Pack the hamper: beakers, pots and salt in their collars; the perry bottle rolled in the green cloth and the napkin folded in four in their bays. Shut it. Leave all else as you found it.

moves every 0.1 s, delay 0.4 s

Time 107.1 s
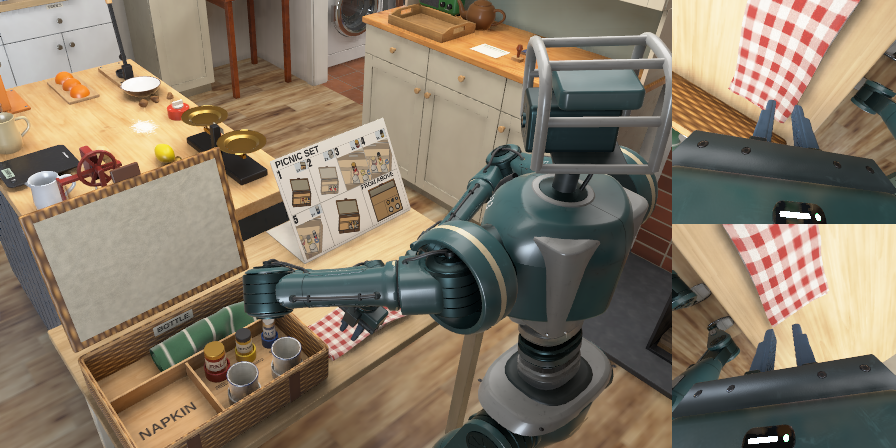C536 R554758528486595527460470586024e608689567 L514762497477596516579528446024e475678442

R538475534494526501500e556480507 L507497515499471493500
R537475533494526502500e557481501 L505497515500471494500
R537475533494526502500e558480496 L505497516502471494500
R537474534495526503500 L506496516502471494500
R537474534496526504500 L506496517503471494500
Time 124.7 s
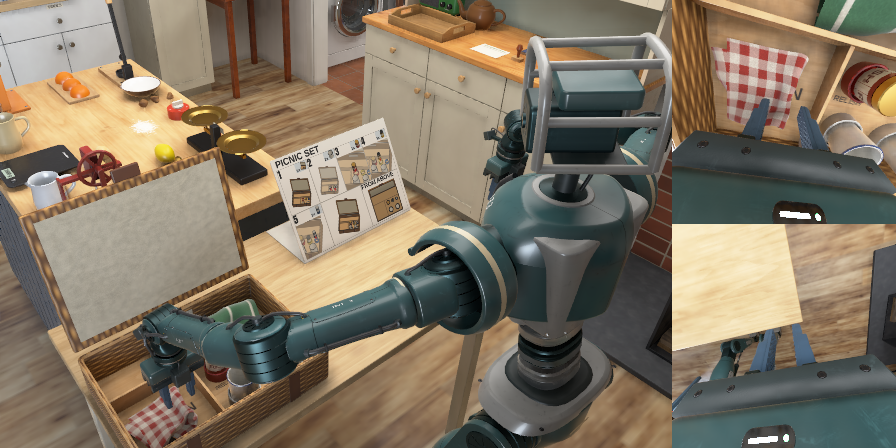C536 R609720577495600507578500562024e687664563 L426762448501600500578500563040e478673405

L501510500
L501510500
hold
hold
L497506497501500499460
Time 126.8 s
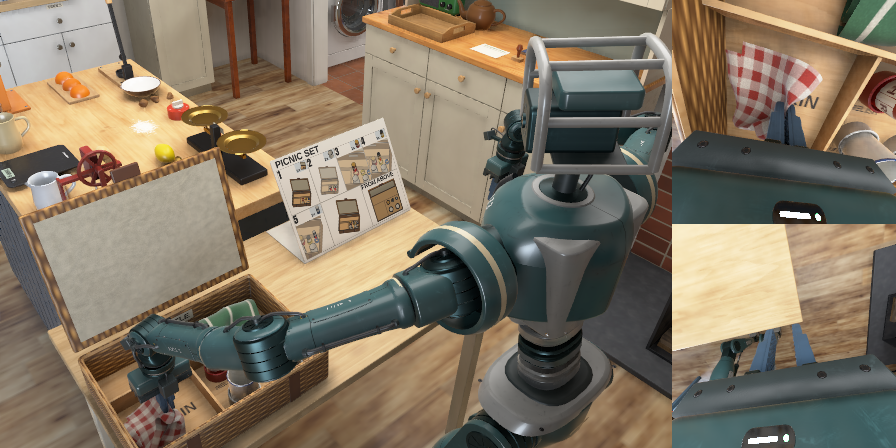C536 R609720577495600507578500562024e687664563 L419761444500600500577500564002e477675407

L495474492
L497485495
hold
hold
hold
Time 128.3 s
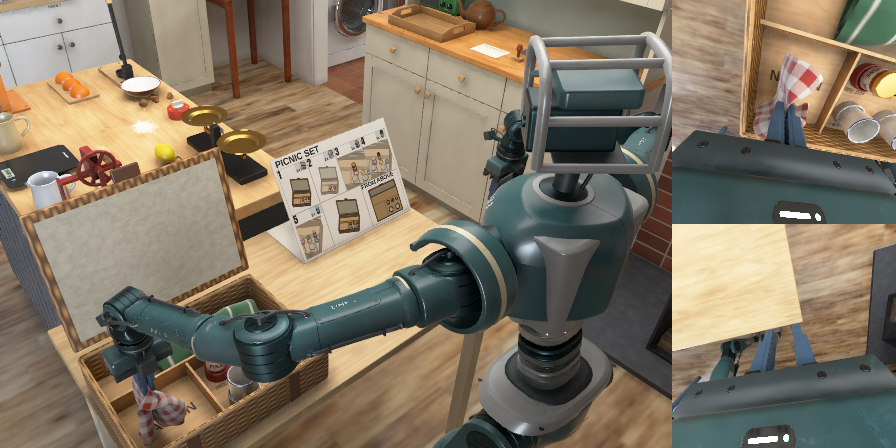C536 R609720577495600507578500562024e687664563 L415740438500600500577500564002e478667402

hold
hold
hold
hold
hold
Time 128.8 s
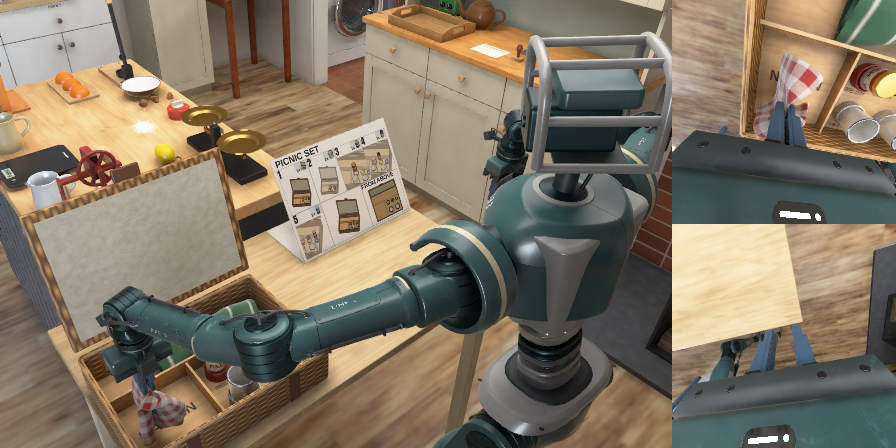C536 R609720577495600507578500562024e687664563 L415740438500600500577500564002e478667402

hold
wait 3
L496503493492500509500
L491505487483500519500
L490504485480500523500
L490503485480500523500
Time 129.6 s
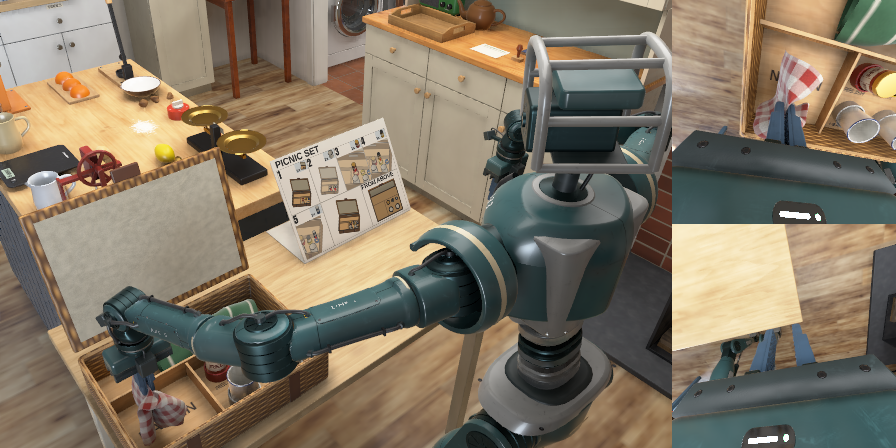C536 R609720577495600507578500562024e687664563 L415740438500600500577500564002e478667402

L490504486481500523500
L491507488482500522500
L496514494487501516500
L500520501493501509500
L504523505497500503500
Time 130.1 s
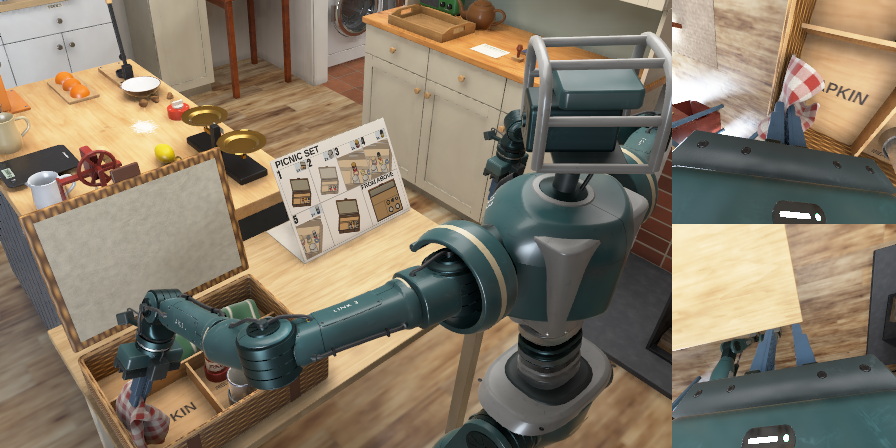C536 R609720577495600507578500562024e687664563 L410742431464588470568547556002e480667398

L507523508
L510522512502500498500
L513521515504500496500e497504510
L514520516505500494500
L514518517505500494500
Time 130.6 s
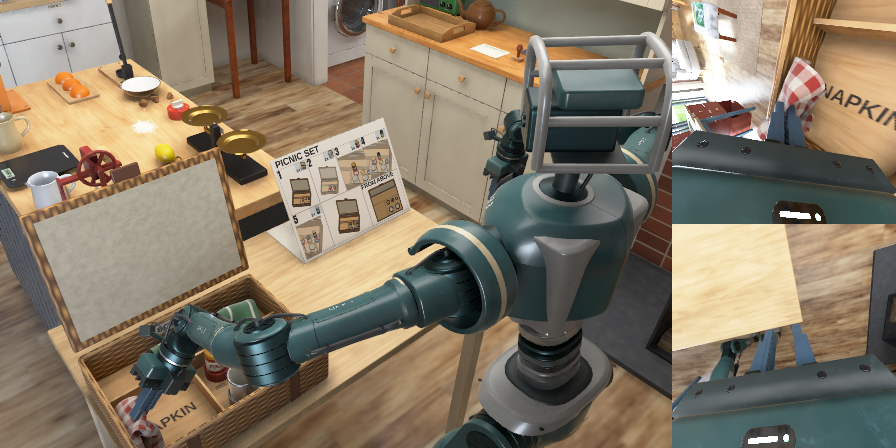C536 R609720577495600507578500562024e687664563 L409751430447573457557568546002e478672403

L514516516505500494500
L514514516505500494500
L514512516505500494500
L514510516505500494500
L514510516505500493500
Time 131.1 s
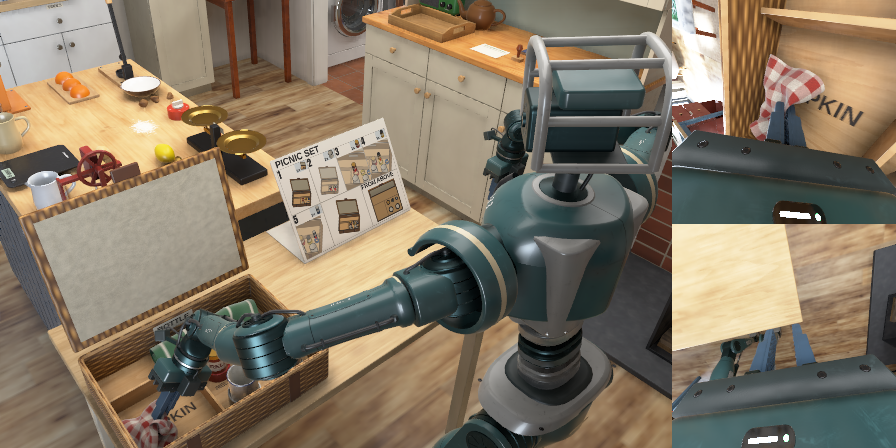C536 R609720577495600507578500562024e687664563 L417762438454581463562559551002e477675408

L513509515505500494500
L508505509503500496500
L503502503
hold
hold
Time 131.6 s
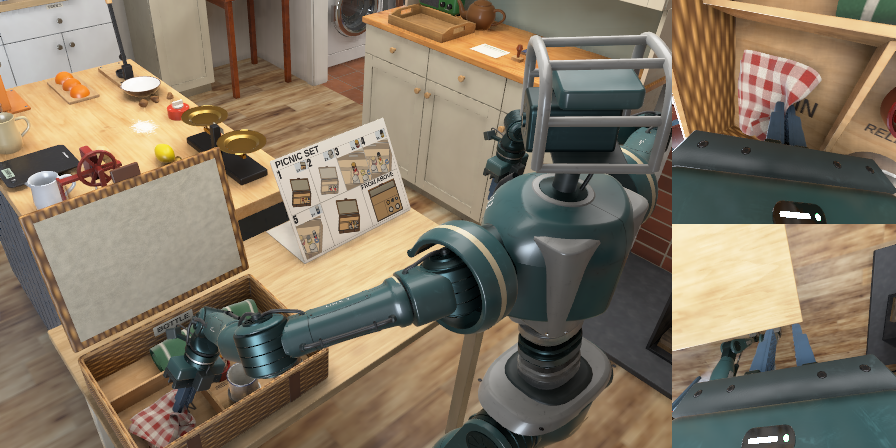C536 R609720577495600507578500562024e687664563 L425769448465589471569545557002e477678411

L500500500500500500523
hold
hold
hold
hold
hold
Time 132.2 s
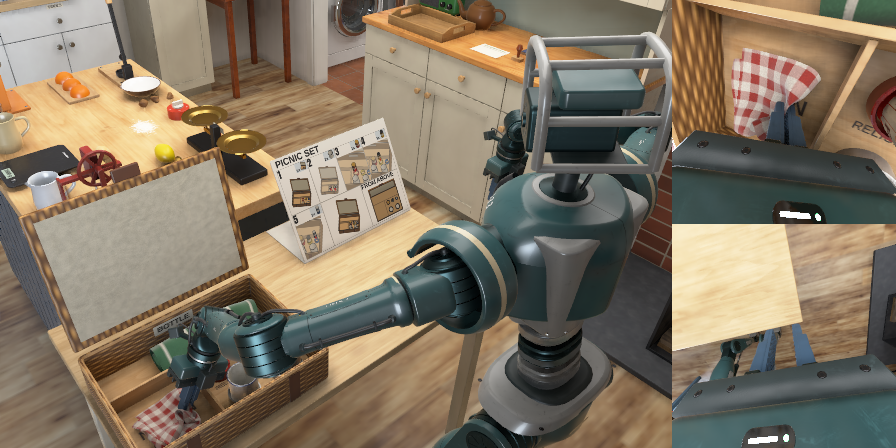C536 R609720577495600507578500562024e687664563 L426770449467590472570544557008e477678411

L500499500501500500500
L504493504504500496500
L508484507508500491500
L509472506510500488500
L507462504511500487500
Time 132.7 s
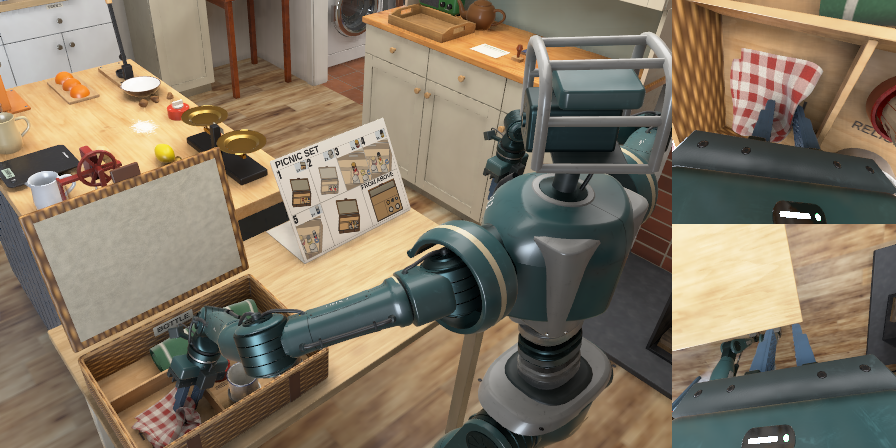C536 R609720577495600507578500562024e687664563 L426770449467590472570544557025e477678411

L502457498511500487500
L496458491510500488500
L492463486509500489500
L492471485507500491500
L495483491504500495500
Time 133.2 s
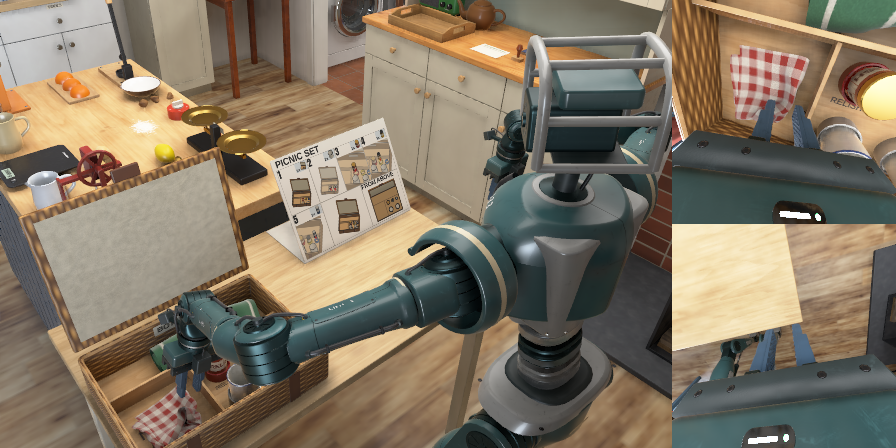C536 R609720577495600507578500562024e687664563 L430753451487599490576517563025e479670401

L498495497
hold
hold
hold
L500500500
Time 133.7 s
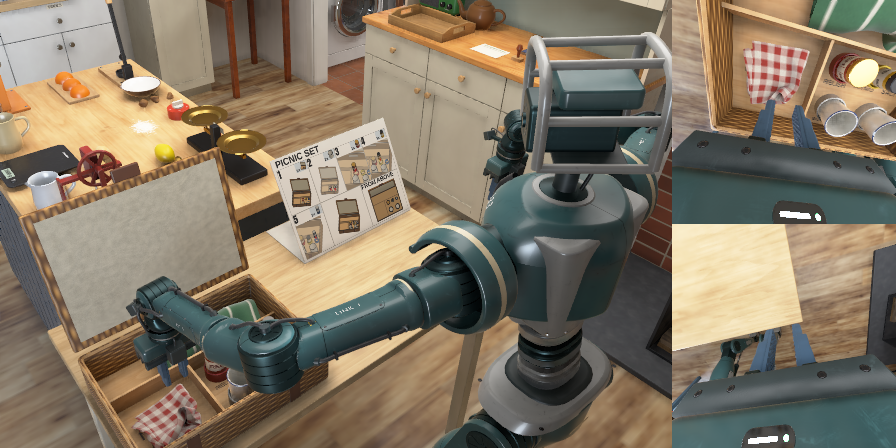C536 R609720577495600507578500562024e687664563 L427740445500600500577500563025e481667396

L496507501500500500484
L488521502
L483533502e491510523
L480539503
L482538502
L491537500
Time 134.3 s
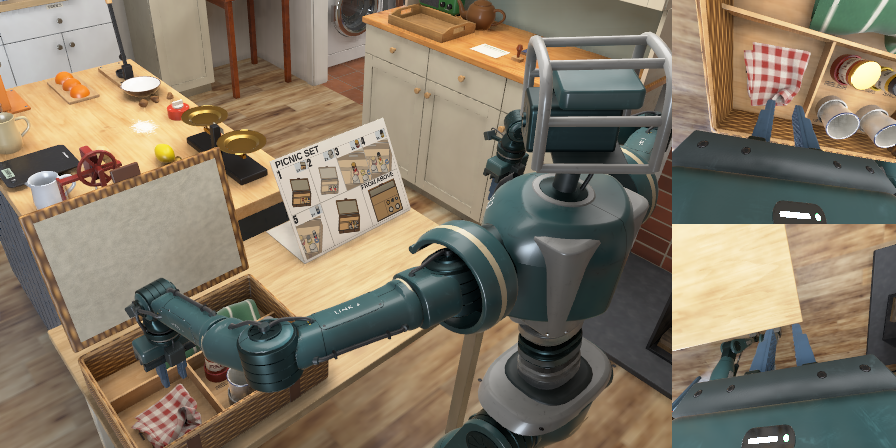C536 R609720577495600507578500562024e687664563 L425743446500600500577500563025e480667397

L499531497
L506523495
L511514494
L514506493
L515503492
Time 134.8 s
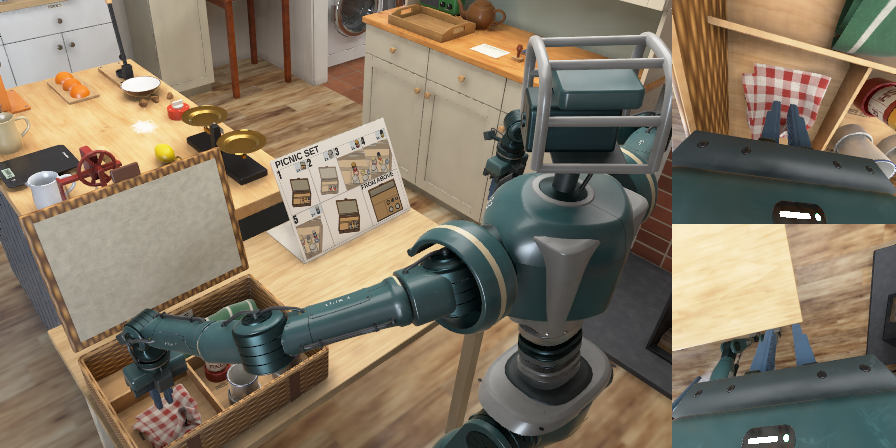C536 R609720577495600507578500562024e687664563 L418763446501600500577499563009e476676411

L515502492
L515503493
L514503494500500500497
L513504495
L513504496500500500504
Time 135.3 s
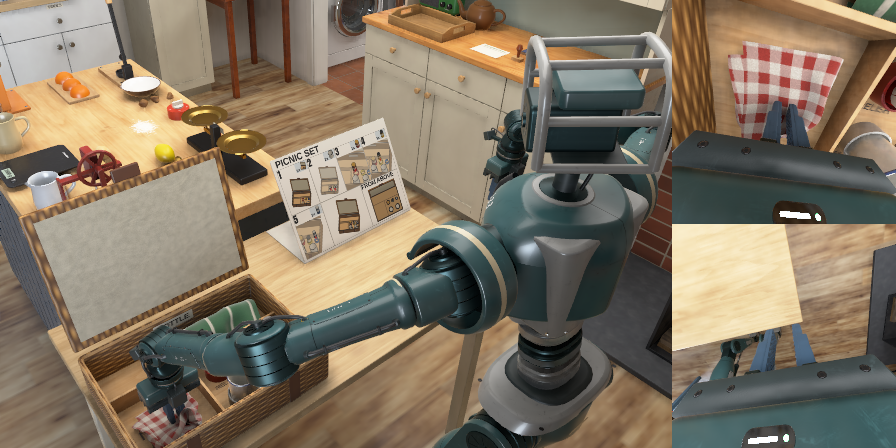C536 R609720577495600507578500562024e687664563 L424769443500600500577500563009e478677407

L512505497
L508507499
L504507500
L502504500
L502504500
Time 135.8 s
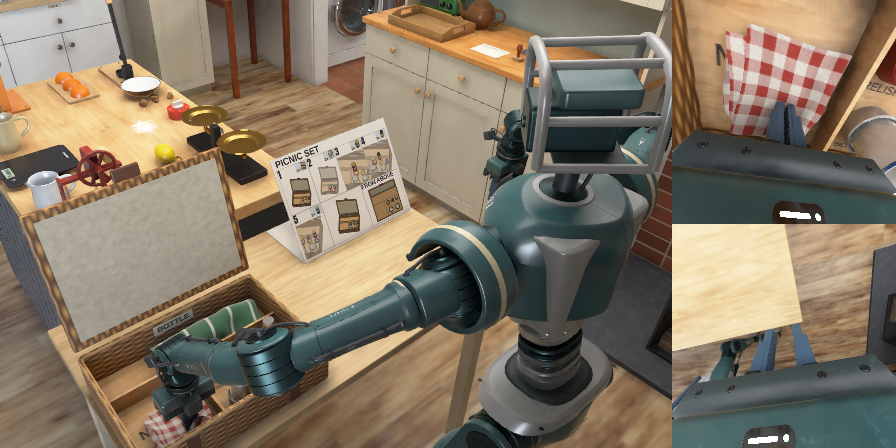C536 R609720577495600507578500562024e687664563 L432771440500600500577500564007e480674400

hold
hold
L502493500
L501481500
L496469503
L493462506
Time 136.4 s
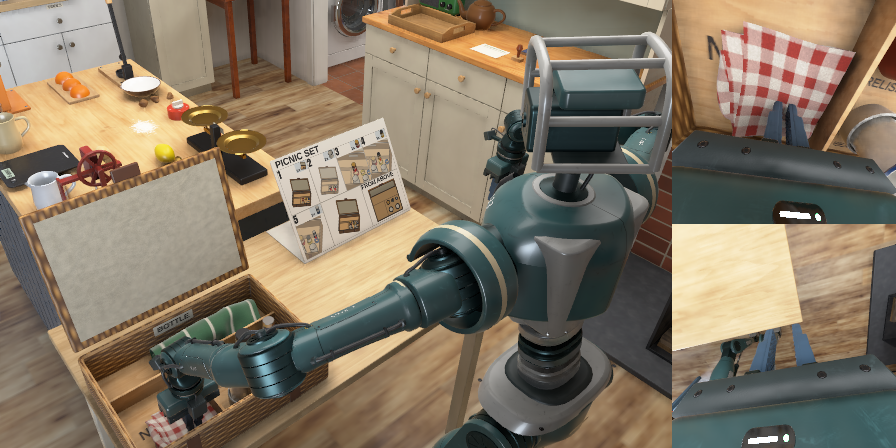C536 R609720577495600507578500562024e687664563 L433772440499600500577500564007e480674399

L490456509
L487453510
L488458510
L490467508
L494482505500500499500
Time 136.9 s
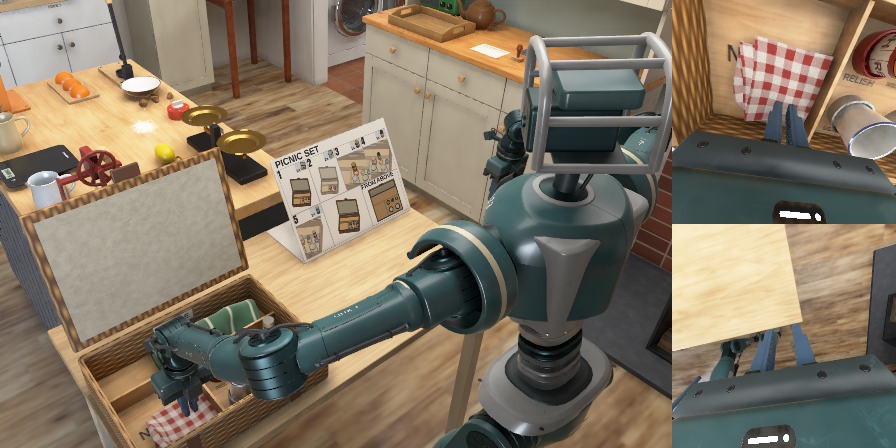C536 R609720577495600507578500562024e687664563 L432757441500600500577500563007e481670396

hold
hold
hold
hold
hold
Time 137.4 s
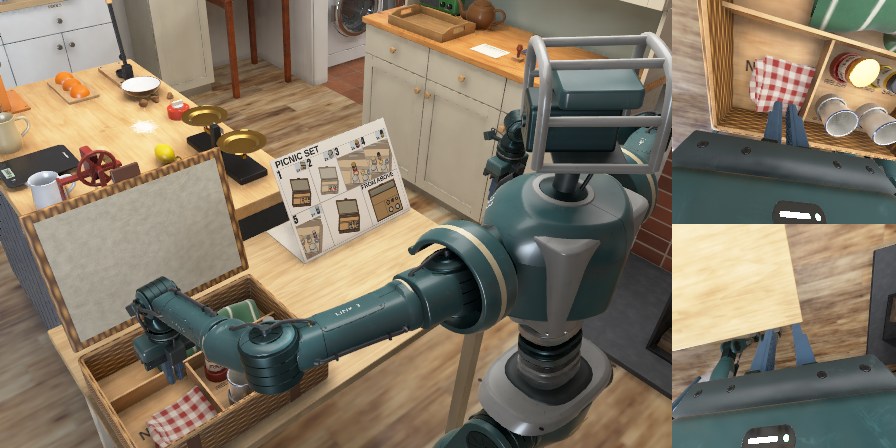C536 R609720577495600507578500562024e687664563 L426740445500600500577500564007e481667396

L494481515497511504540
L487462530495521508540e491493517
L484454537495525510540
L484453537495525510540
L484453537496525511540
L483453538497525512540
L483453539498526512540
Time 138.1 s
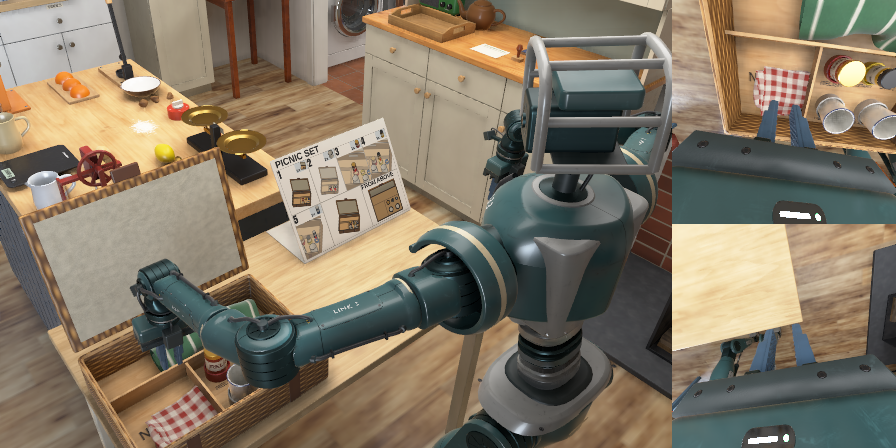C536 R609720577495600507578500562024e687664563 L424732452494600497586507550022e479666400

L484453540499526511534
L484452540501525511500
L484453541503525512500
L484452541504526512500
L485452541504526511500e499482525
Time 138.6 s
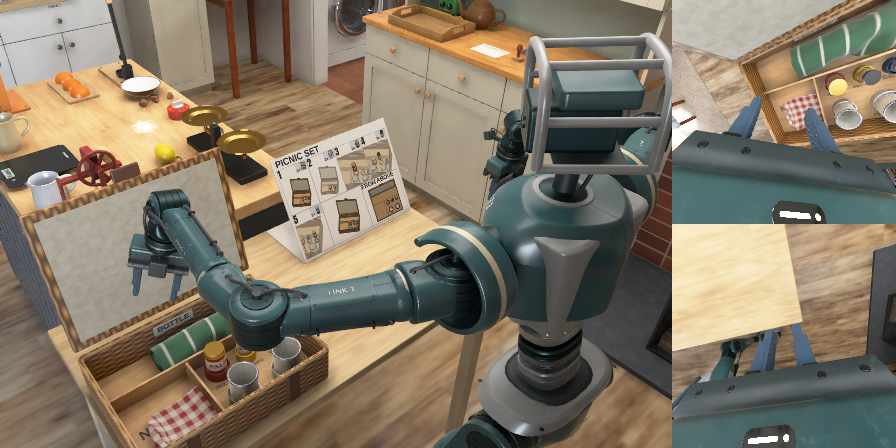C536 R609720577495600507578500562024e687664563 L414706473471596499596529503065e474662413

L486452542505525511500
L486453541507525511500
L488457538507523509500
L489460535507521508500
L493473524505515505500
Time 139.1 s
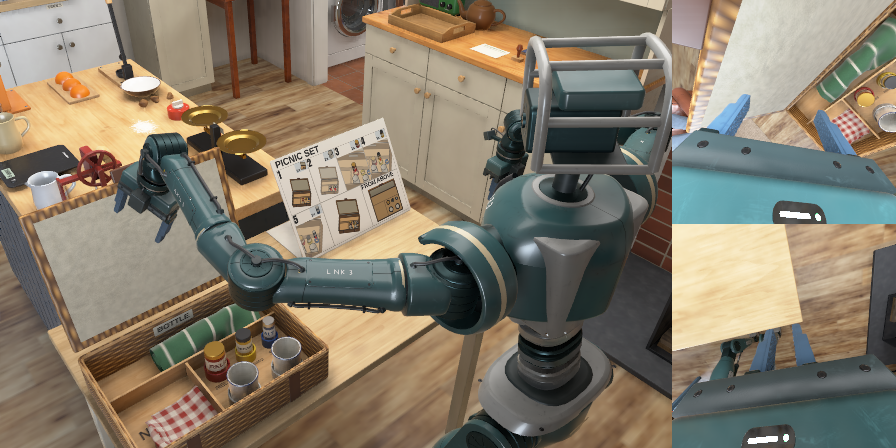C536 R609720577495600507578500562024e687664563 L406679496457588522578548460090e473654427

L497490509
hold
L499500499
L500501500
L498510503
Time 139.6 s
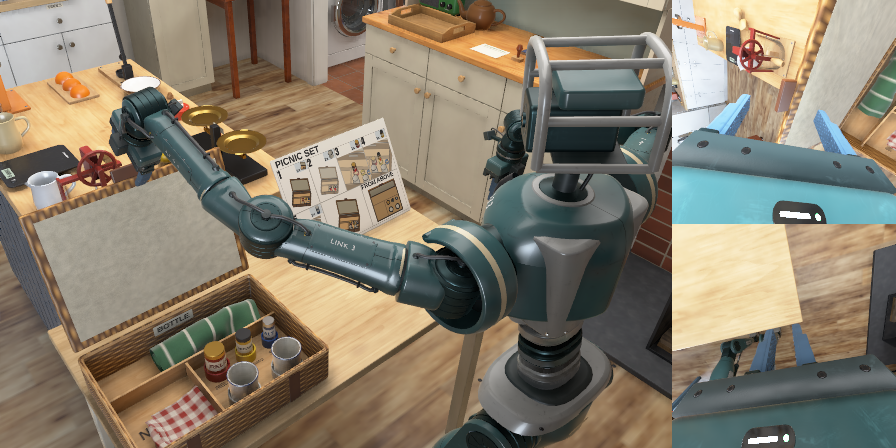C536 R609721577495600507578500562024e687664563 L400657515460577549549564441090e476645445

L494522506
L493528508
L494528508500500501500
L494525507
L495522506
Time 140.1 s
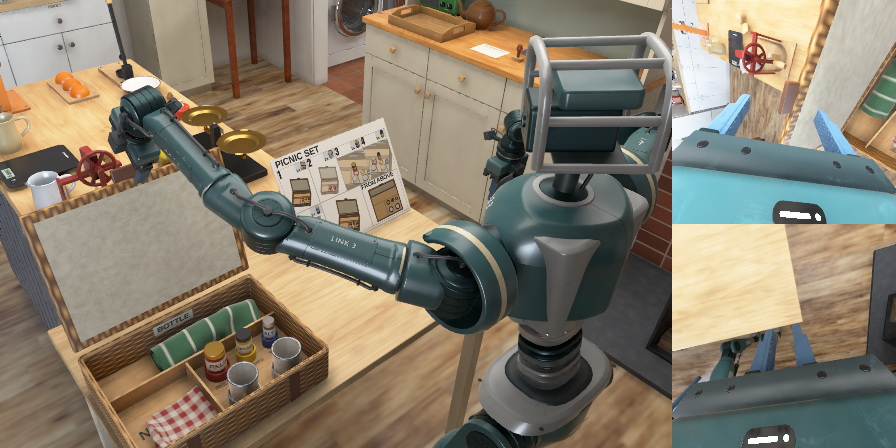C536 R609720577495600507578500562024e687664563 L399659516460577550549564441090e476646447

L497515504
hold
L500500500
hold
hold
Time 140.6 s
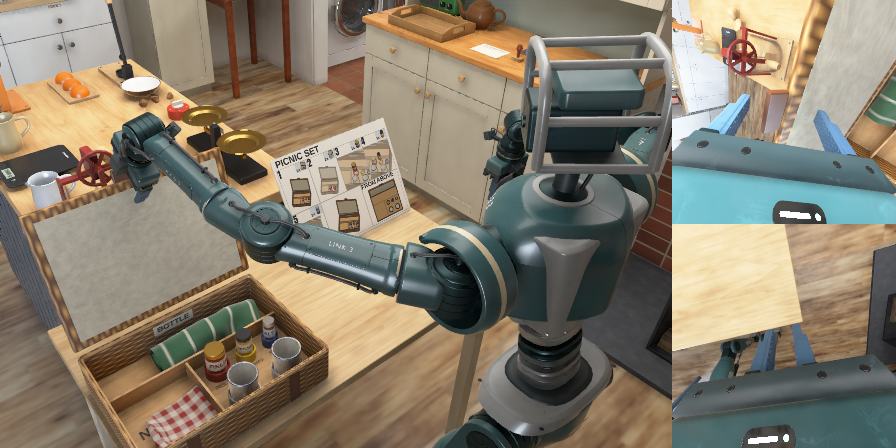C536 R609720577495600507578500562024e687664563 L396673520459577550548564441090e475652449

hold
L500500500500500500479
hold
hold
hold
hold
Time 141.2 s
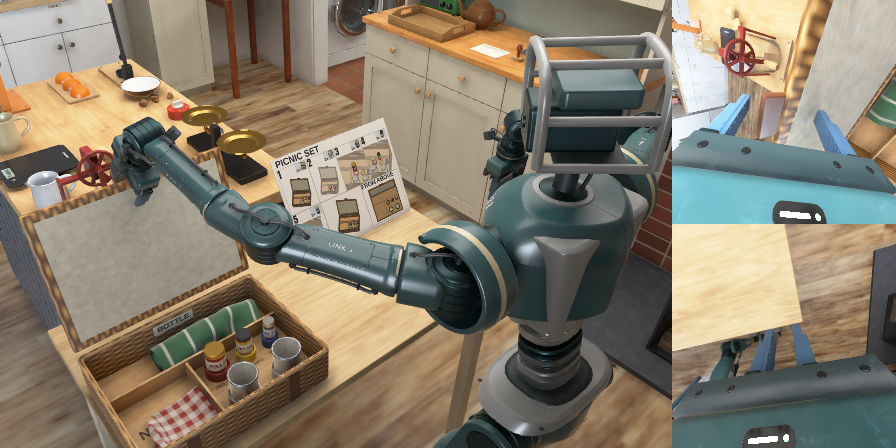C536 R609720577495600507578500562024e687664563 L395674520459576550548564441087e475652449

hold
L503499496
L511496486500500499500
L520494475499500499500e493505453
L527494467499500499500e495504445
L530496462499500498500e499504445
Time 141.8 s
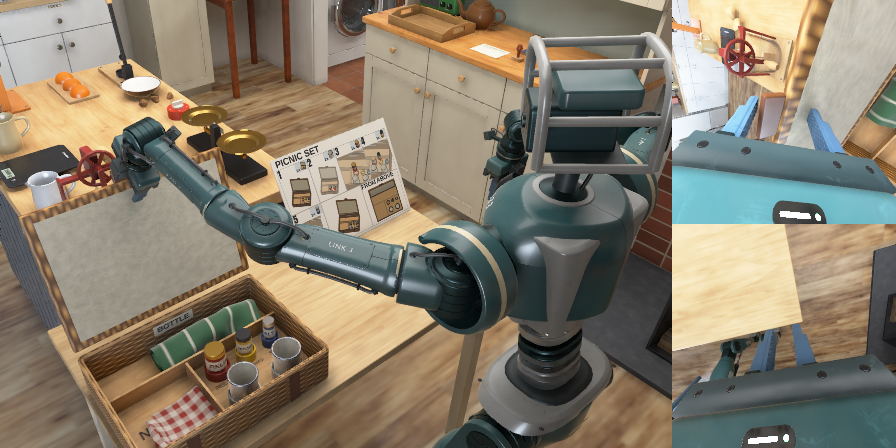C536 R609720577495600507578500562024e687664563 L395674520459576550548564441069e475652449

L531500462498500498500e504506448
L531502462498500498500
L531505462498501498500
L530506463498501498500
L530509463
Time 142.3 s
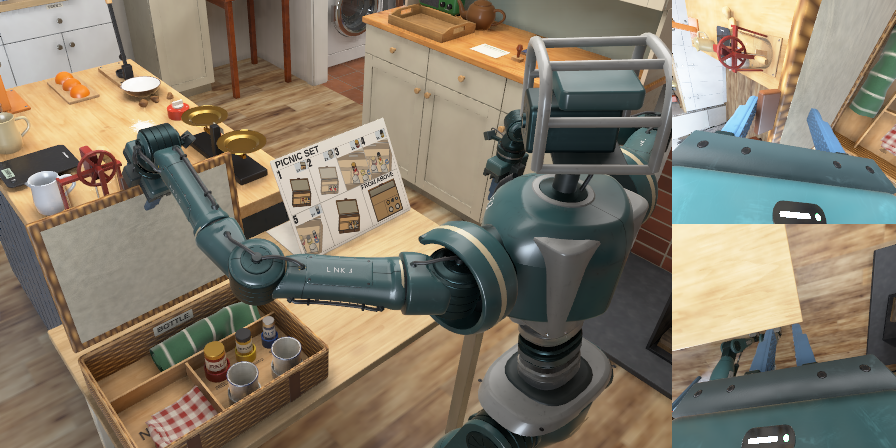C536 R609720577495600507578500562024e687664563 L409670504460578549549563440069e473656419

L530510463499500498500
L530511463498500497500
L530514464
L528518466
L527524467
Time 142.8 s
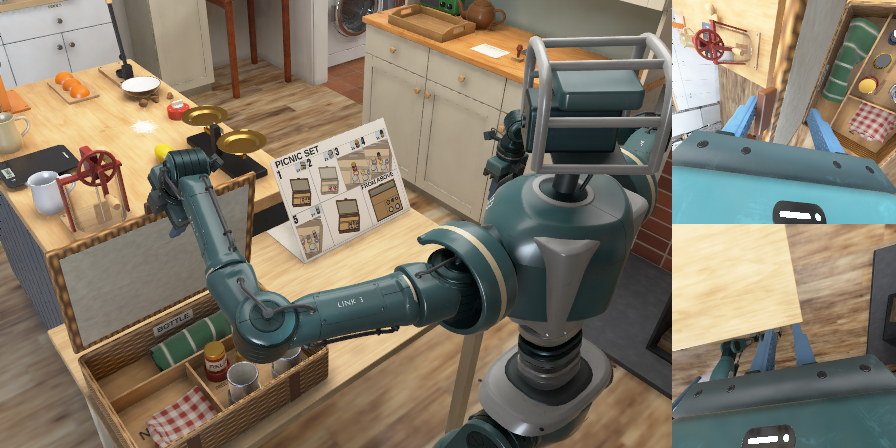C536 R609720577495600507578500562024e687664563 L425674483461580546550560438069e481659395

L526533468e534503463
L524540469500500500500e537503466
L523544471e538501469
L521547473500500501500e537499474
L519549475502500502500e535500479
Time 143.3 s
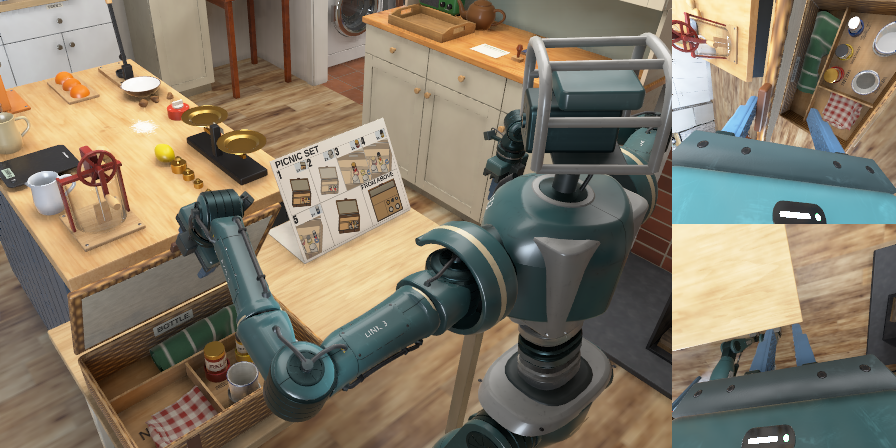C536 R609720577495600507578500562024e687664563 L440682466463581545551558437069e493660378

L517551478503500502500e531500483
Re499499500 L514553482503500503500e523499489
L512551485503500503500e514502494
L508541490503501503500e507504496
Re500499500 L505532493502500502500e503506499
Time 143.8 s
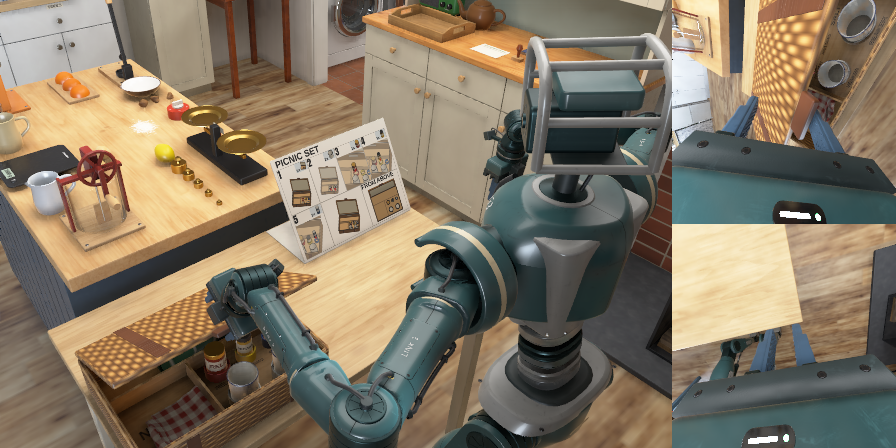C536 R609720577495600507578500562024e687664563 L452707450461580547550560438069e514661362

Re499499500 L504529495502500502500e501509500
L503528496502500502500e501512500
L502526497e500513500
L501523498501500501500e500515501
L501519499501500501500
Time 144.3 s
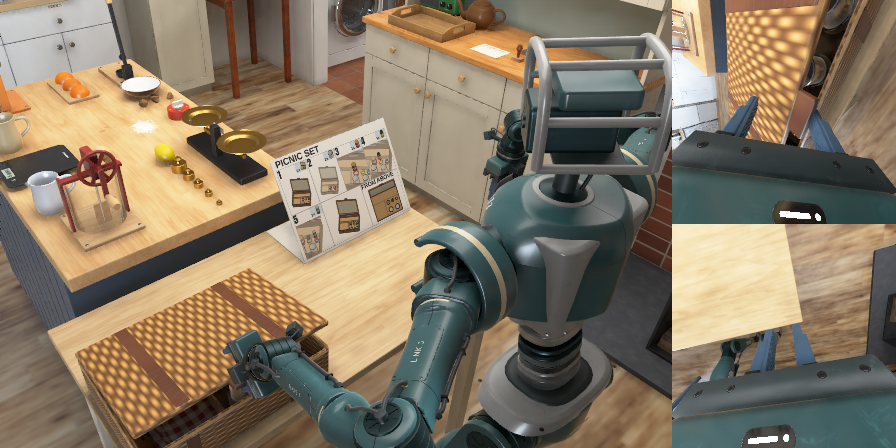C536 R609720577495600507578500562024e687664563 L458732444458574552547567442069e521663358

L502514498501500501500
L505510494
L509503489
L514487483499500499500
Re501500500 L514471482496500497500e512458494
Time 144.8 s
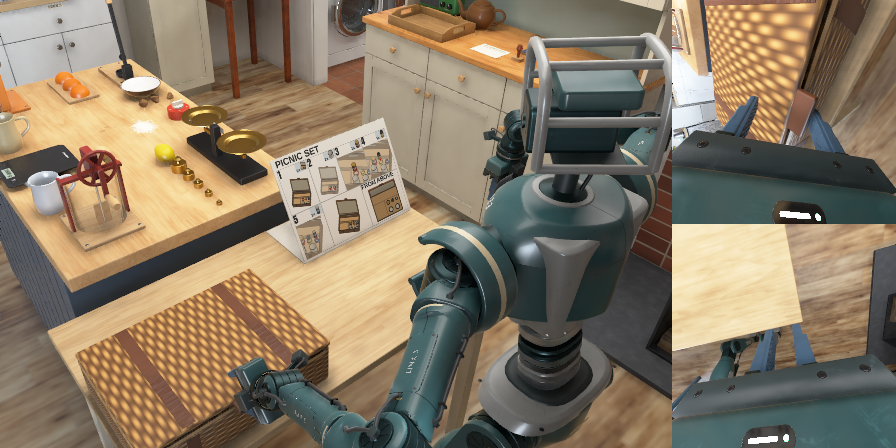C536 R609720577495600507578500562024e687664563 L459746442455571554545570445069e522670359

L507463490489499491500e500459501
L500460499483499486500e488471506
L500461504482501484500e481482508
L501462504483501484500e477491509
L501475502489500489500
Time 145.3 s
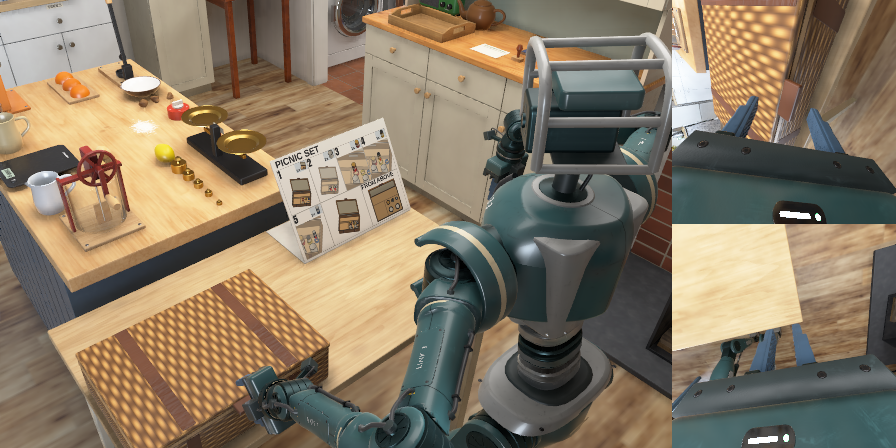C536 R609720577495600507578500562024e687664563 L465742435457573553546568443069e527661356

L500491501
hold
hold
hold
hold
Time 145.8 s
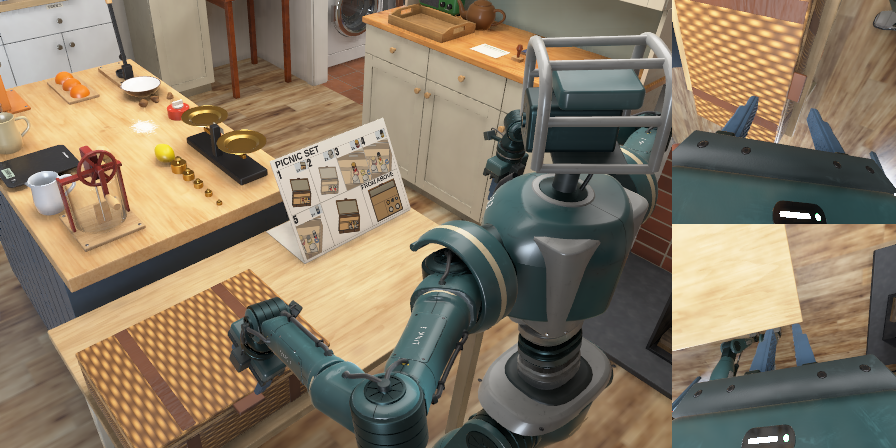C536 R609721577495600507578500562024e687664563 L465723435477593527559536428069e519652360

hold
hold
hold
hold
hold
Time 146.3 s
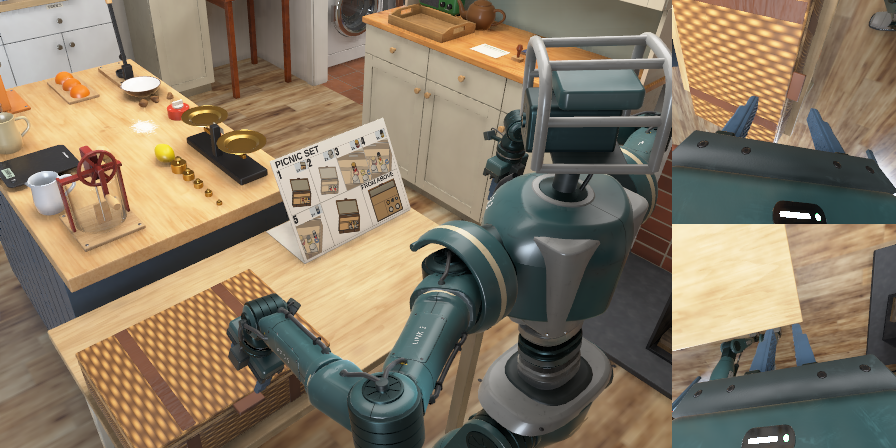C536 R609720577495600507578500562024e687664563 L465722435478594527559535428069e518652360

hold
hold
hold
hold
hold
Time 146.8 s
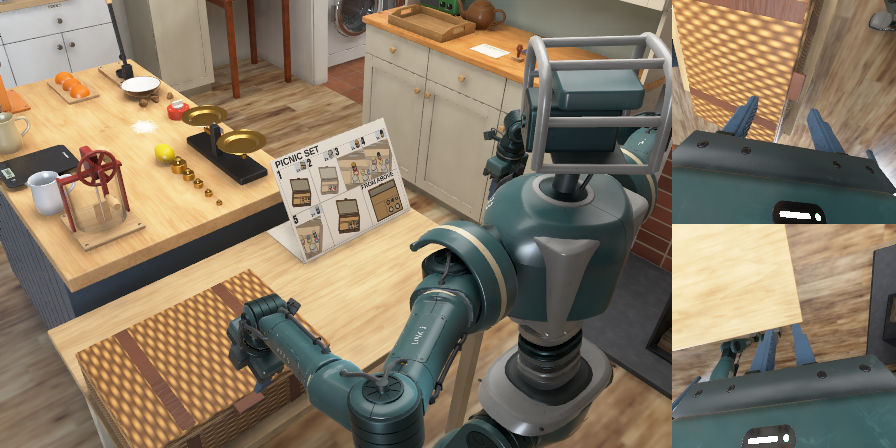C536 R609720577495600507578500562024e687664563 L465722435478594527559535428069e518652360

done
